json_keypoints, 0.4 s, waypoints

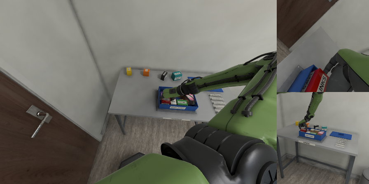R 397 -381 94, 22 -12 -97, 50 86 1, 40, tips 15 8 125, 15 81 125, 6 44 66, -10 41 59. Base. Head -25 52. Camera 118 -32 695, 56 -26 -79, -42 -91 0
{"arm": {"points": [369.9, -366.4, 210.4, 381.5, -406.8, 94.1, 411.6, -355.1, 94.6], "thumb": [15.4, 7.8, 124.7], "index": [14.8, 81.4, 125.2], "middle": [6.5, 43.7, 66.2], "ring": [-10.4, 41.5, 59.2]}, "base": [0.0, 0.0, 0.000], "head": [-0.438, 0.909]}

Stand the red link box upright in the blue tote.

{"arm": {"points": [369.2, -366.4, 206.2, 384.5, -400.5, 89.9, 407.2, -361.4, 90.3], "thumb": [15.3, 13.7, 124.8], "index": [14.9, 75.6, 125.4], "middle": [6.5, 43.7, 66.1], "ring": [-10.4, 41.5, 59.1]}}
